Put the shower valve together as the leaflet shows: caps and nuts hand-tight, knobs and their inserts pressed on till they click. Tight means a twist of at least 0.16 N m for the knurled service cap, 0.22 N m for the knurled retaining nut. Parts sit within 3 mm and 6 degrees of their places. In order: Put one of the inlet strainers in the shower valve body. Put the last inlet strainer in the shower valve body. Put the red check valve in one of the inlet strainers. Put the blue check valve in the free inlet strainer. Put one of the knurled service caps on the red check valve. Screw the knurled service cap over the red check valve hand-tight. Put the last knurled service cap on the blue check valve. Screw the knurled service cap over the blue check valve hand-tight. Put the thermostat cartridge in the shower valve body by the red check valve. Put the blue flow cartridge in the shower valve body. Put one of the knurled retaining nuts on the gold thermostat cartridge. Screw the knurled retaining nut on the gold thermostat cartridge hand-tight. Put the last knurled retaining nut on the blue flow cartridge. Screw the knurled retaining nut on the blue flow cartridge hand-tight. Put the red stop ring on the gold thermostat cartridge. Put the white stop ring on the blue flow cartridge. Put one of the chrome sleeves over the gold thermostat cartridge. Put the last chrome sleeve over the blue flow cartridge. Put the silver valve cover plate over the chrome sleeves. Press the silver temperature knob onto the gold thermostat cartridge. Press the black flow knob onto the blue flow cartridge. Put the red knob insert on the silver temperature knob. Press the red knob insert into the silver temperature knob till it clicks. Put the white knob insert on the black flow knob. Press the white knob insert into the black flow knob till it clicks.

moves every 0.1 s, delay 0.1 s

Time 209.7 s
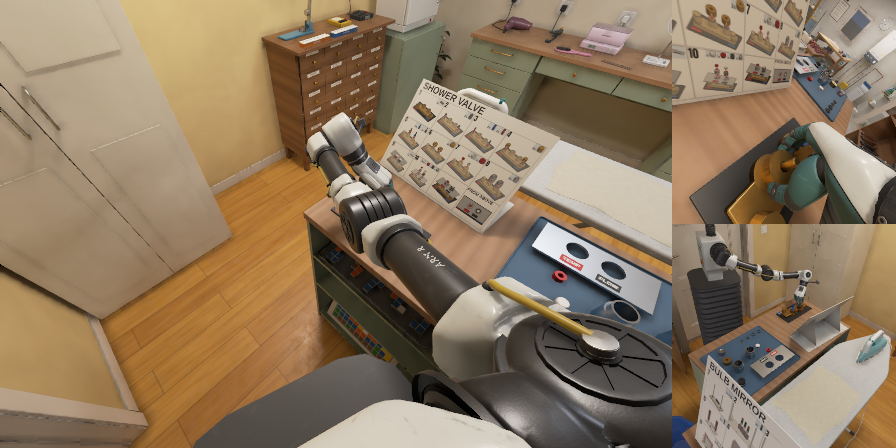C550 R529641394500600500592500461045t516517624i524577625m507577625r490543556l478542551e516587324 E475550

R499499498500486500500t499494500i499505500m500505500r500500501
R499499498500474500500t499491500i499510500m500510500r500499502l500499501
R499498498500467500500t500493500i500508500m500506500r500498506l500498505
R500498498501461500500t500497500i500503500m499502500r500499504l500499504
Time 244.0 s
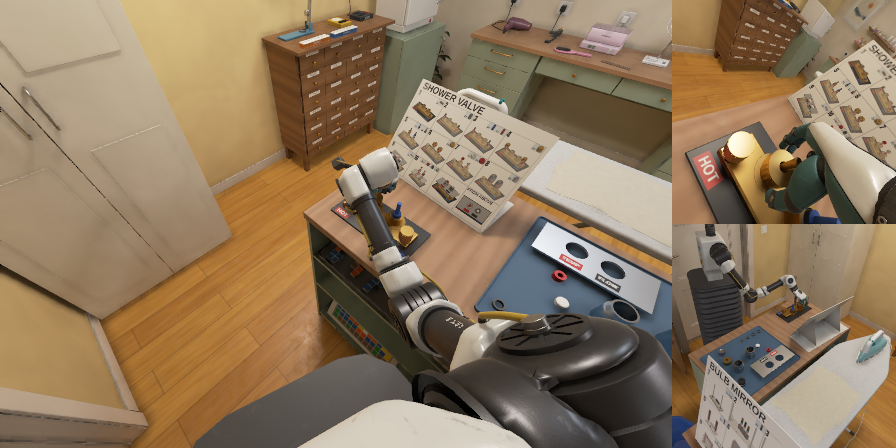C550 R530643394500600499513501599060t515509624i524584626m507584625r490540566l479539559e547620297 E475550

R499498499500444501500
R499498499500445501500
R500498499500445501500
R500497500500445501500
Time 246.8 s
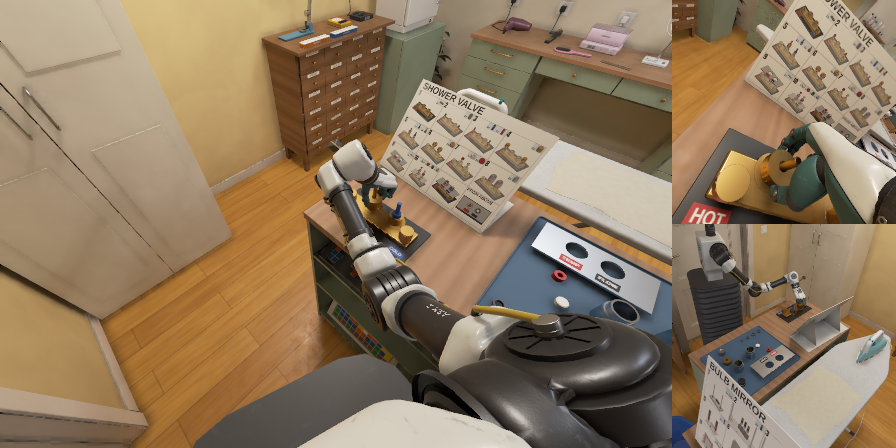C550 R530643394499600500589500546043t511517624i524575625m507575625r490543556l478542551e524612307 E475550

R499498498499533499500
R499498498499527500500
R499498498499518500500t512532491
Rt514531492
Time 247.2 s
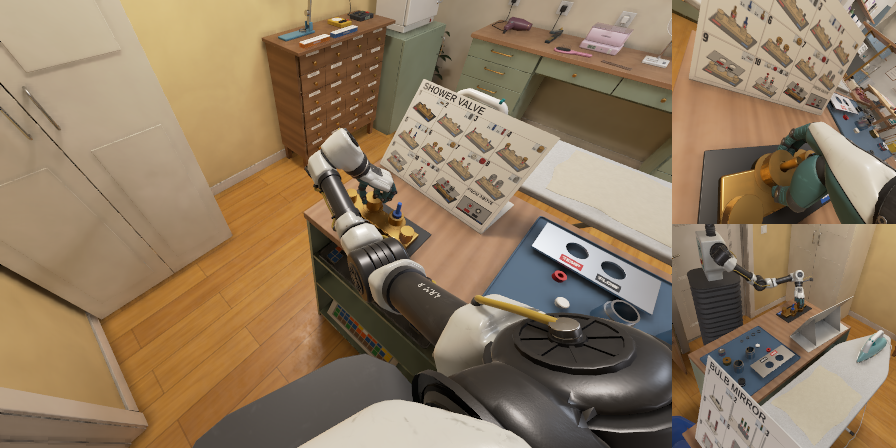C550 R530643394500600500600500505042t508518624i525574625m507575625r490543556l478542551e520603314 E475550

hold
Rt516531492
Rt517530492i497487497
Rt511520496i497491498m499490497
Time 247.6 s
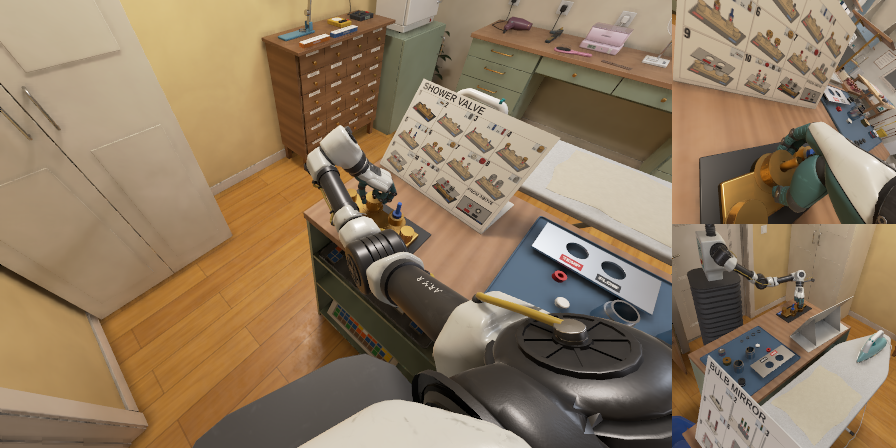C550 R530643394500600500600500502042t509517624i525574625m507575625r490543556l478542551e519603314 E475550

R499498499t502505500i499498500m500498500
R499498500500500501500t499499500i500501500m500502500
Rt499497500i500503500m500504500
R499498500t508512500i498496500m499495499r500497510l501497509
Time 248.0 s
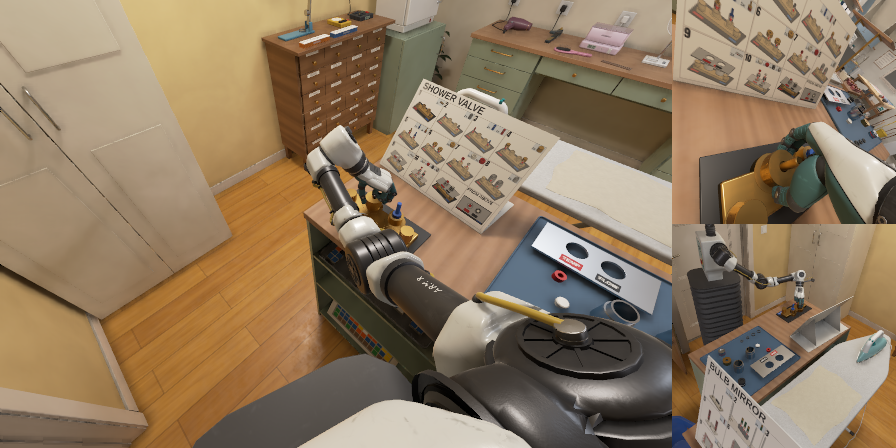C550 R529643394500600500600500503047t507515624i525576625m507578626r490543556l478542551e519603314 E475550

R499498500501500500500t509525496i497489498m499488497r500497508l501498507
R500498500501499500500t509536491i497482497m499482495r500499503l501499503
Rt507537489i498482496m500482495l501501498
R500498500500499500500
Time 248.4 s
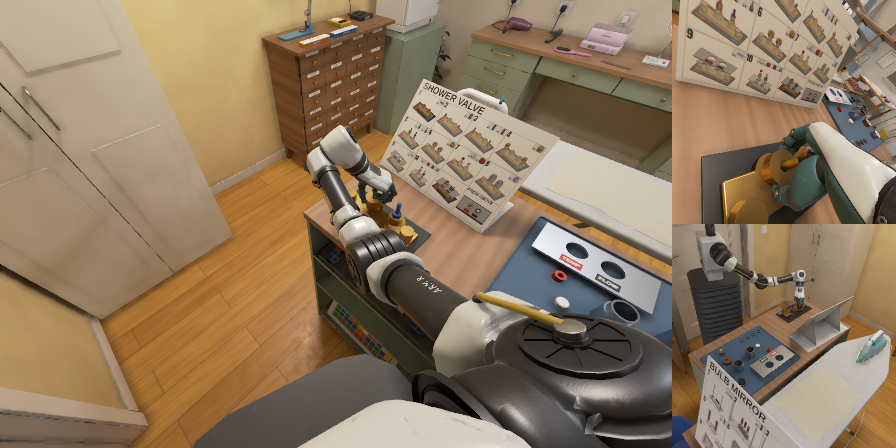C550 R529643394500600500600500504043t509518624i524576625m506576625r490541562l479540556e519603314 E475550

R500498500500498500500r500500497l500500498
R500498500500500500500l500500498
R500498499500505500500r500501497l500500498
R500498499500511500500
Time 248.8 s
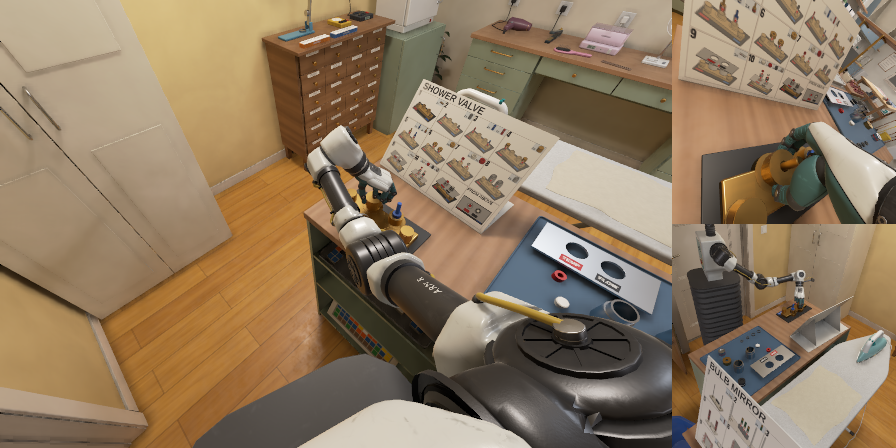C550 R529643394499600500600501504042t509518624i525575625m506576625r490541559l479540553e519602315 E475550

R500498499500517499500t507535489r500501498l500501498
R500498498500520499500
R499498497500520500500
R499498496500516500500t513535490m499482494r499501499l500501499
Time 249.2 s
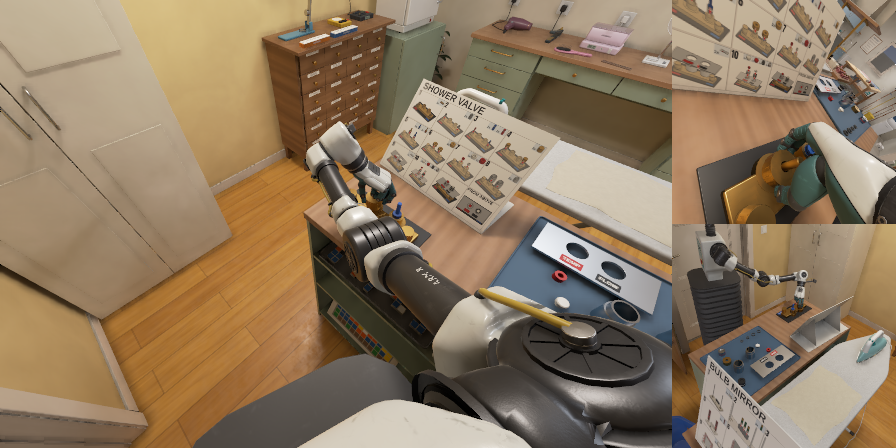C550 R529643394500600500598500482041t503519623i526574625m507577626r490542557l478541551e517594320 E475550

R499498495500509500500
Rt518534491m498481494
R499497495500502501500
Rt519534490
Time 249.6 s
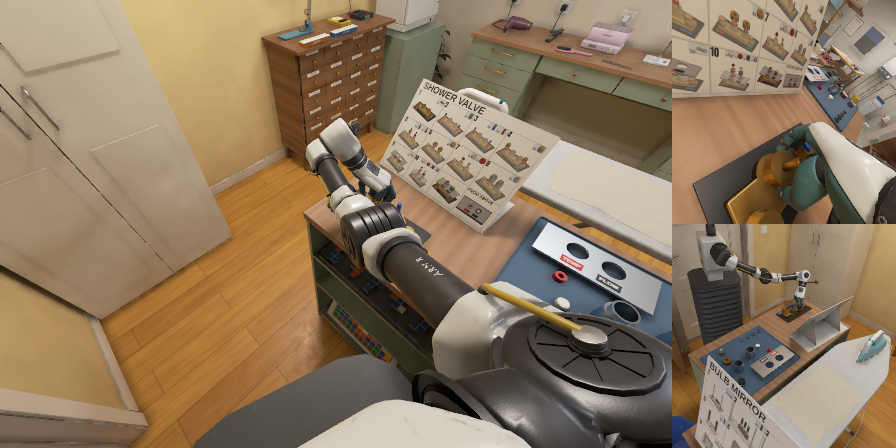C551 R529643394501600500596500473040t502520623i526574625m508577626r490543556l478542551e517592320 E475550

hold
R499498496t516531492i496486497m498483495
Rt508515498i498494499m499492498
Rt499500500i500501500m500501500
Rt500497500i500503500m500503500
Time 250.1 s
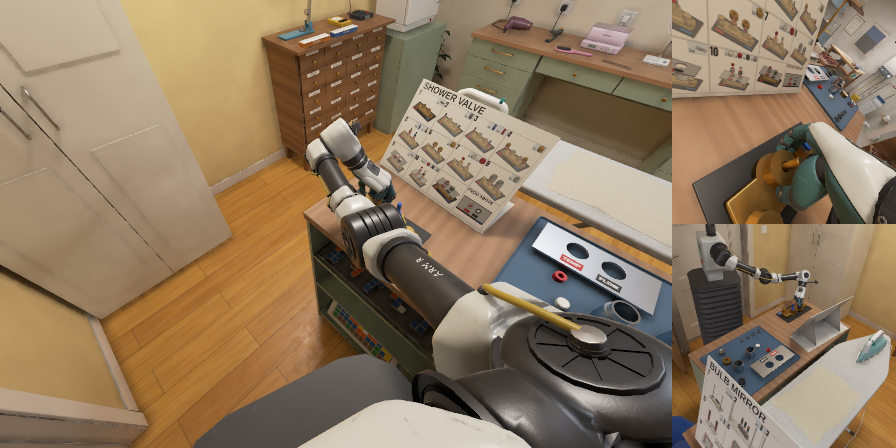C550 R529643394500600500596500472041t503519623i527574625m508577626r490543556l478542551e517592321 E475550

Rt500496500i500504500m500504500
R499494498500498500500t505486500i499512500m500512500r500498502l500499501
R500487499500493500500t509485501i497516500m499511500r501497504l501498505
R500480499500487500500t509490501i497510500m499507500r500498506l500498504
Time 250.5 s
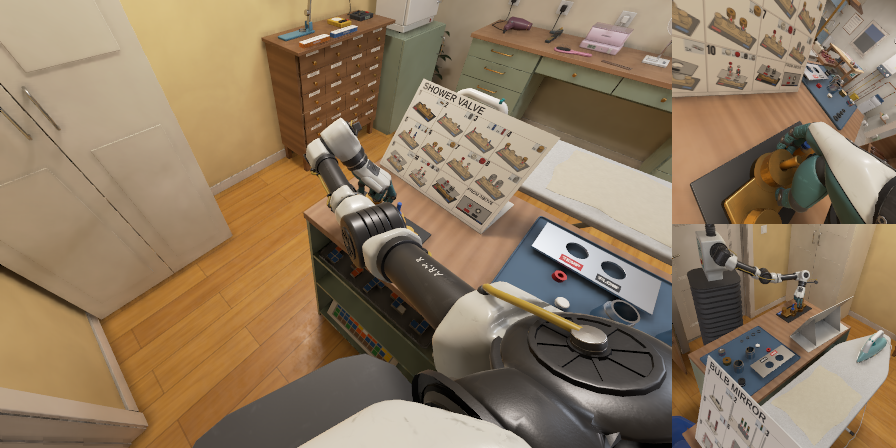C550 R529642394500600500596500473059t505510624i527583626m508586626r490542557l478541551e517594320 E475550

R500475498500484500500t507497501i498502500l501498504
R499473498500482500500t504501500i499498500m500499500l500499504
R499472498500481500500t503501500r500500502l501500504
R500472498500481500500r500500502
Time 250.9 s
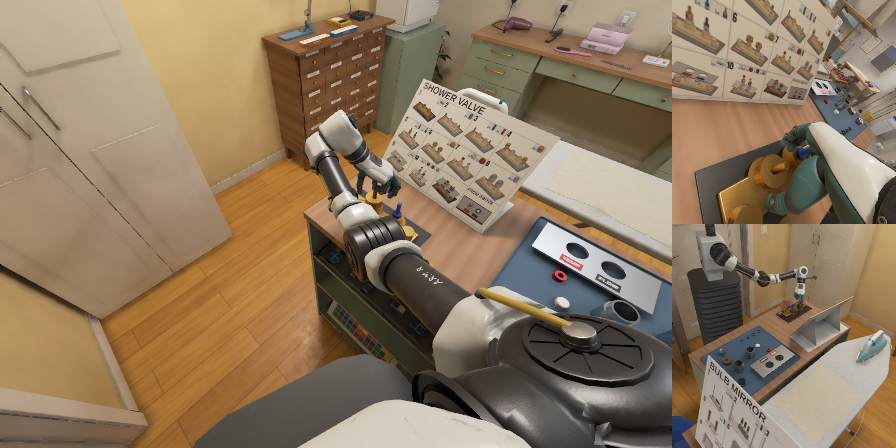C550 R529632394500600500600500498069t514505624i524589626m507589626r490540563l478539558e519600317 E475550

R500472498500481500500r500500502
R500476499500484500500r500500502l500500501
R500482499500488499500r500500502
R500489499500493499500
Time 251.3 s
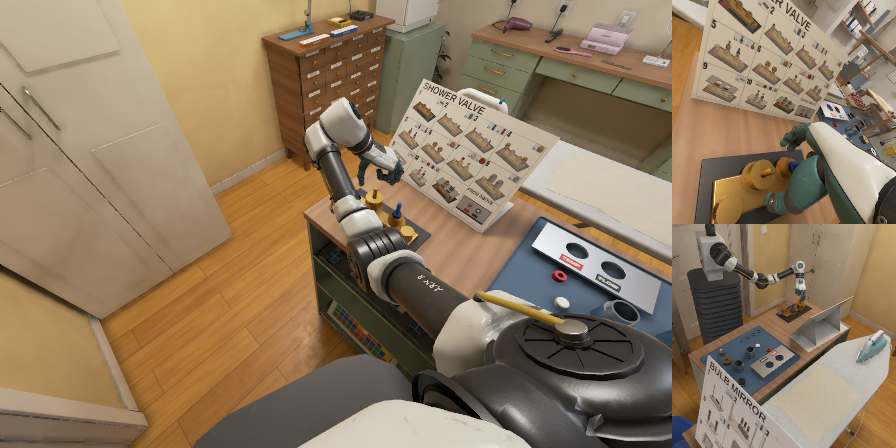C550 R529624394500600500598500519069t515505624i524589625m507589626r490540565l479539559e520602315 E475550

R499494499
hold
hold
hold
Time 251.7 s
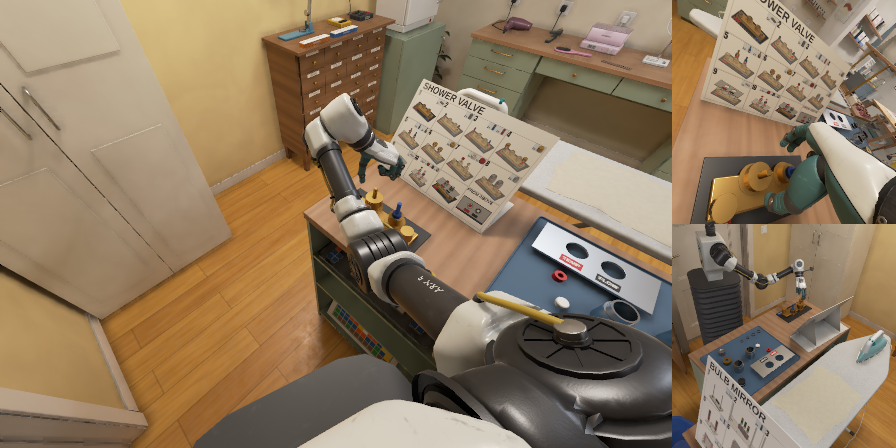C550 R529622394500600500597500523069t515505624i524589625m507589626r490540566l478539560e520602315 E475550

B500500499
B499500493
B497500483
B495500473
B494500463
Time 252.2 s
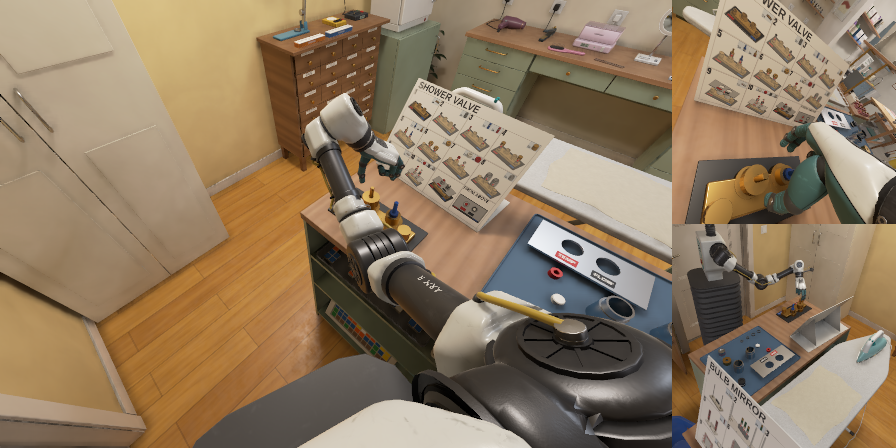C551 R530622394500600499597500523069t515505624i524589625m507589626r490540566l478539560e521602314 E475550

B493500453
B491500444
B489501437
B488501431
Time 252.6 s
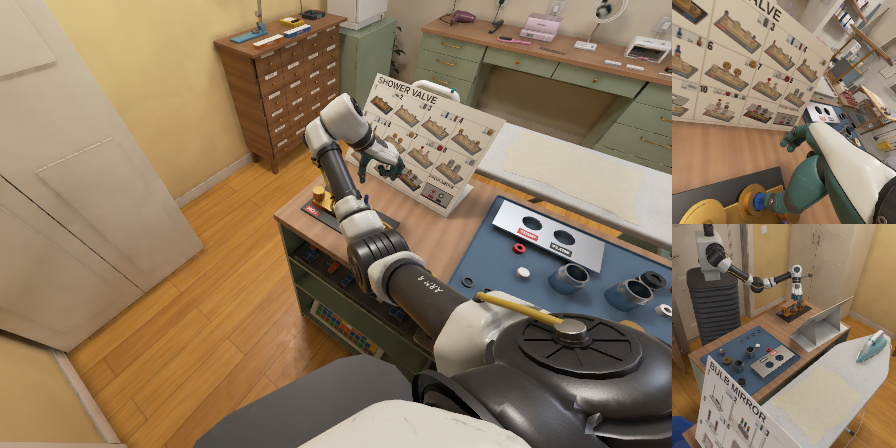C551 R529622394500600499597500523069t515505624i524589625m507589626r490540566l478539560e520602314 E475550

B488501426
R499498498 B488500422
B487500420
B487501420
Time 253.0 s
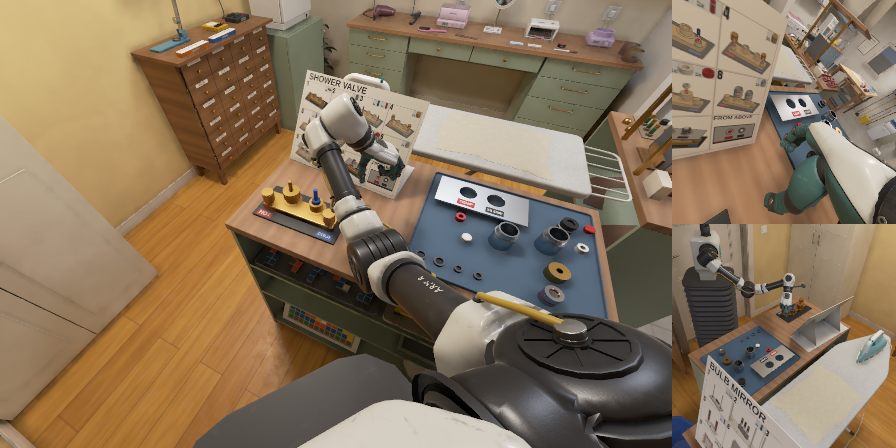C550 R529622394500600500597500523069t515505624i524589625m507589626r490540566l478539560e523602313 E475550

B487501421
B487501423
B488501427
B489501431
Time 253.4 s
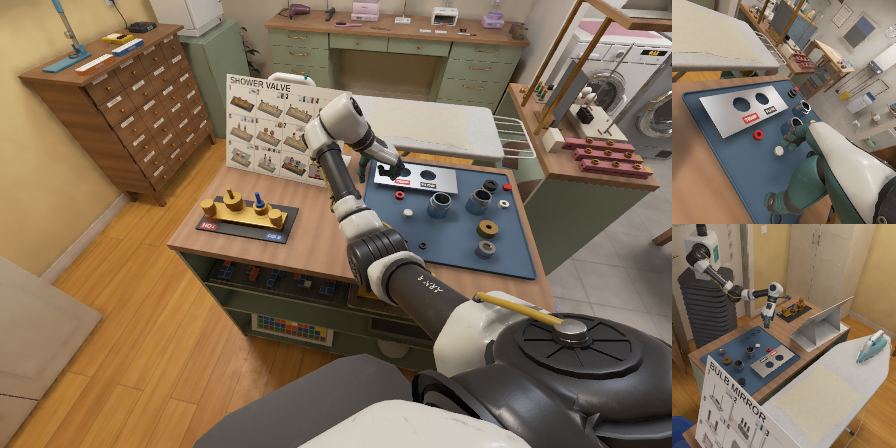C550 R529622394500600500597500523069t515505624i524589625m507589626r490540566l478539560e522602313 E475550

B490500439
B491500445
B493500454
B494500464
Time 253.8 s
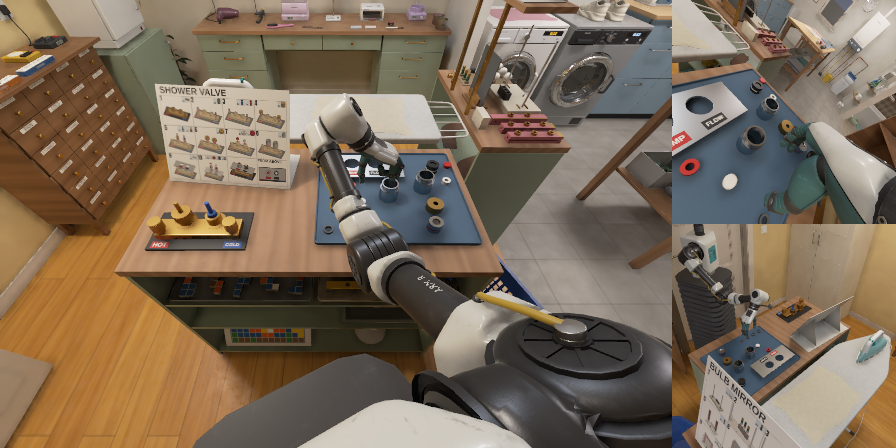C550 R529622394500600500597500523069t515505624i524589625m507589626r490540566l478539560e519602315 E475550

B496500474
B497500484
hold
hold
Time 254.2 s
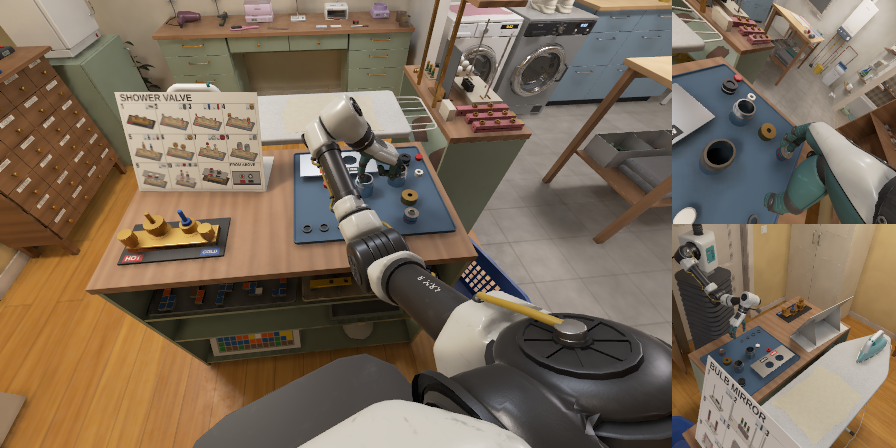C550 R529622394500600500597500523069t515505624i524589625m507589626r490540566l478539560e520602315 E475550

hold
hold
hold
R509498502500496500500t500501500i500499500m499499500
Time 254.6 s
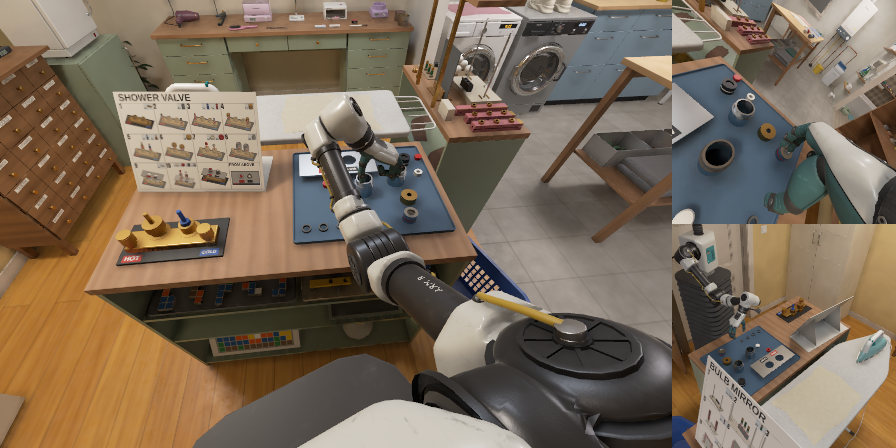C550 R529622394500600500597500523069t515505624i524589625m507589626r490540566l478539560e520602315 E475550

R519498506500492500500t501504500i500498500m499498499
R532498511500488500500t500501500i499500500m500500499
R540498515501485500500i500499500m500500499
R545498517501483500500
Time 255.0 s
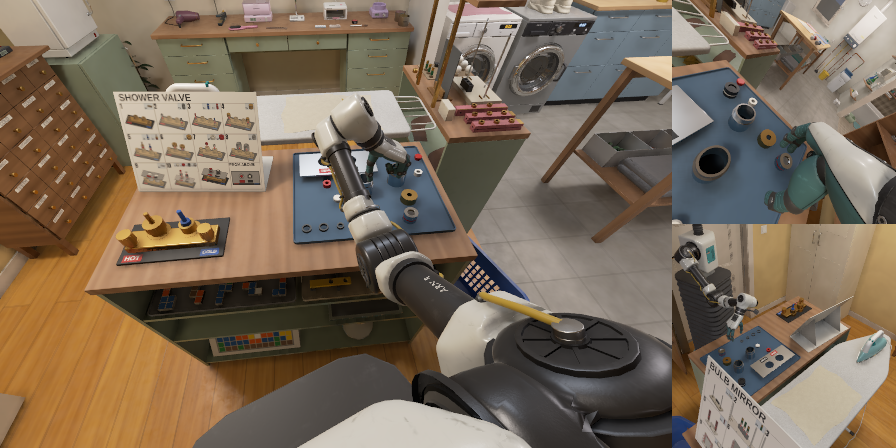C550 R538622397500600499594500534066t515507624i524588625m506588625r490540566l478539560e529604316 E475550

R545499517501482500500t500499500m500500501
R541506515501483500500m500500501
R534516512501486500500
R520527506500491500500
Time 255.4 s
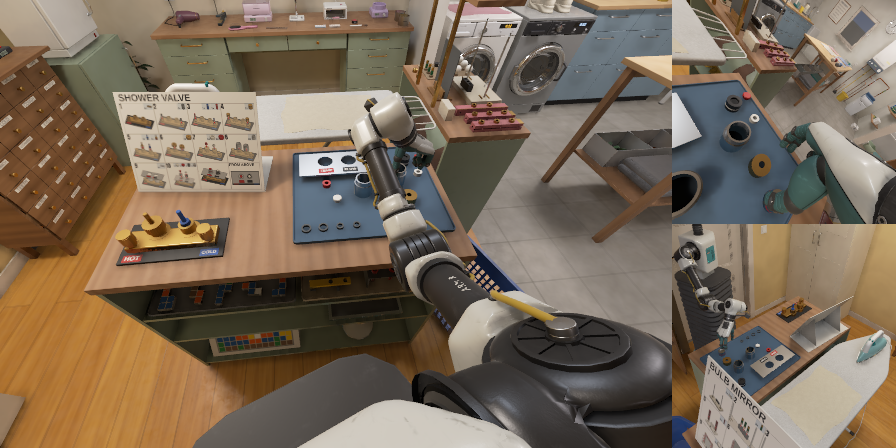C550 R555624404500600500583500555067t515506624i524587625m506588626r490540566l478539560e544605315 E475550

R508533502
R501530499
R499522499
R499511498
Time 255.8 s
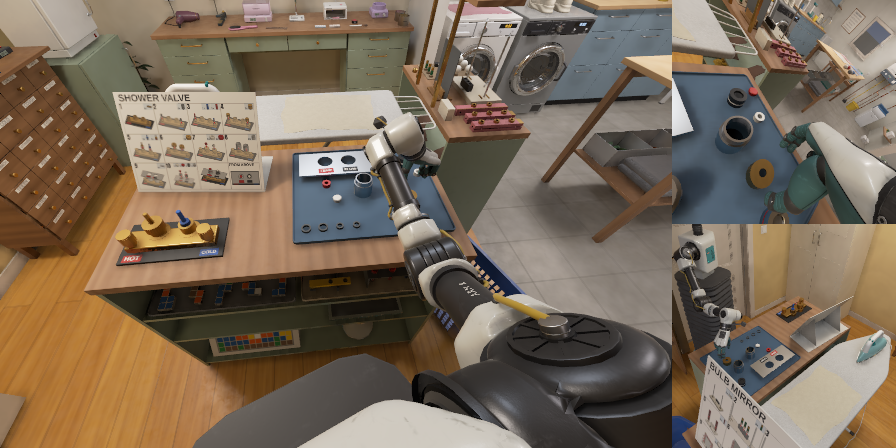C550 R559637406500600499580500560067t515506624i524587625m506588626r490540566l478539560e546608313 E475550

R500505498
hold
hold
hold
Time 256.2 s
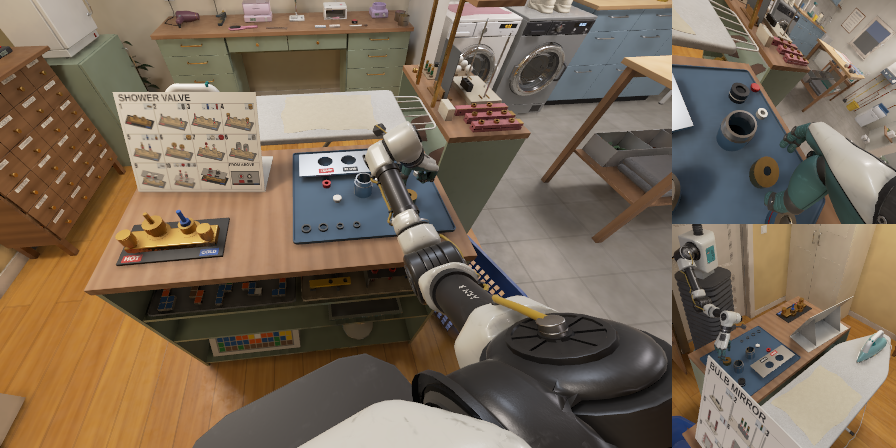C550 R559639406500600500580500559067t515506624i524587625m506588626r490540566l478539560e546608312 E475550

R499506500501500500500
R499516502
R499525501
R499526500
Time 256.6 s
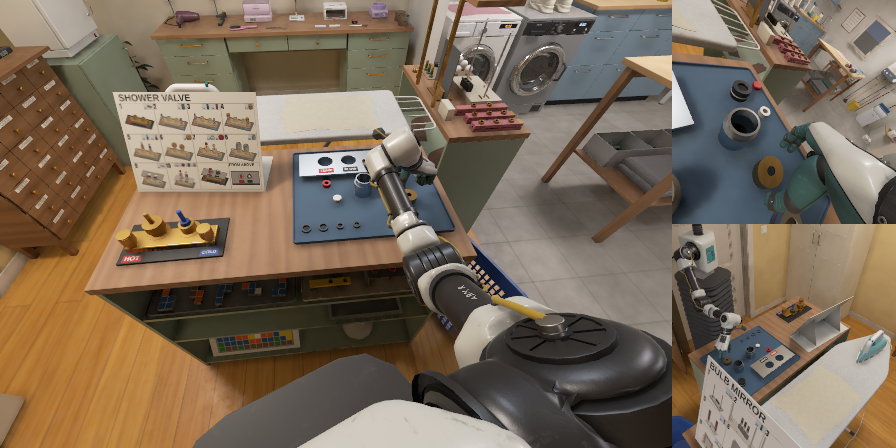C550 R559645407500600500580500559067t515506624i524587625m506588626r490540566l478539560e545609312 E475550

R500521498
R500514498
R500507498
hold
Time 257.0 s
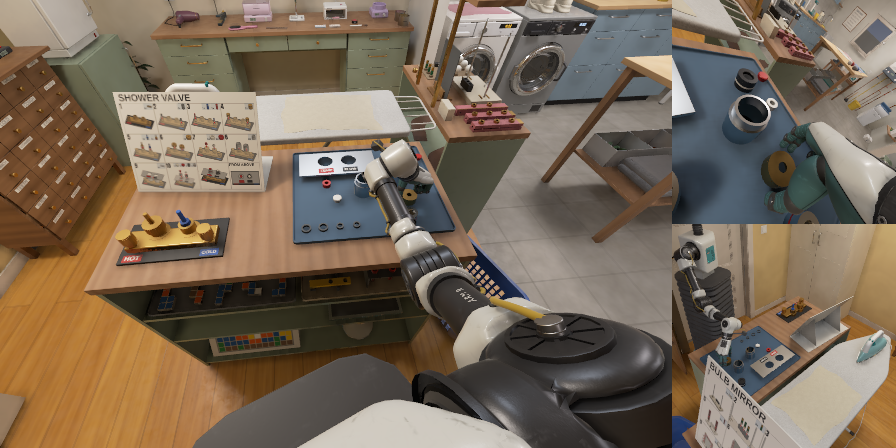C550 R559652407500600500580500559067t515506624i524587625m506588626r490540566l478539560e544610311 E475550

hold
Rt500505500i500495500m500495500
hold
Rt500505500i500495500m500495500
Rt500505500i500495500m500495500
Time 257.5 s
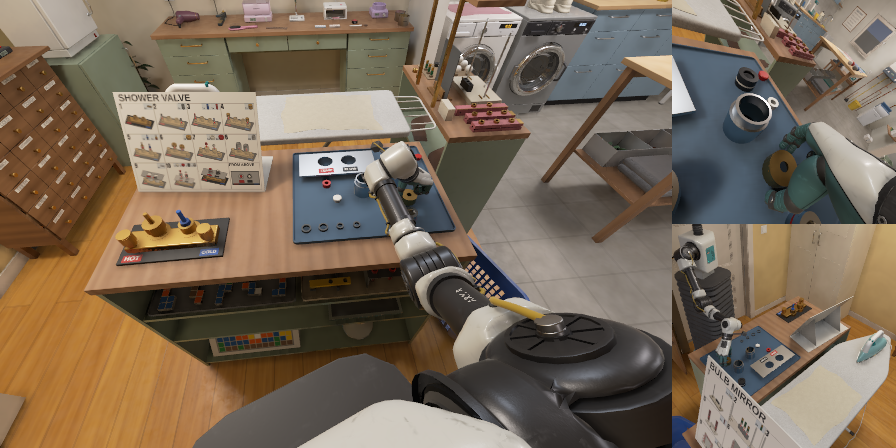C550 R559652407500600500580500559059t515510624i524583625m506584626r490540566l478539560e544610310 E475550

Rt500504500i500495500m500495500
Rt500504500i500495500m500495500
Rt500504500i500495500m500494500
Rt500504500i500495500m500499500
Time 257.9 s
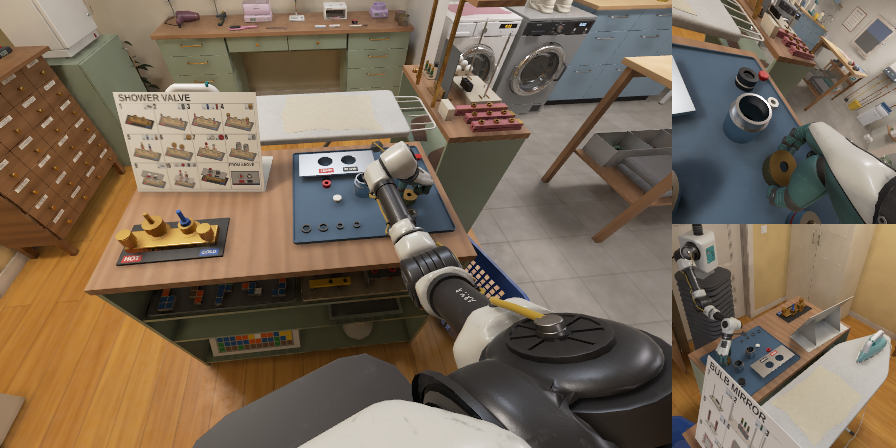C550 R559652407500600500580500559047t515515624i524576626m506578626r490540566l478539560e544610310 E475550

R499498499t500504500i500498500
Rt501510499i499495499m500494498r500500499l501500499
Rt502522496i499490498m500488497r500500497l501500497
Rt503531492i498484497m500483495
Rr500500497
Rt503532491i498483496m500483495r500500497l501500498
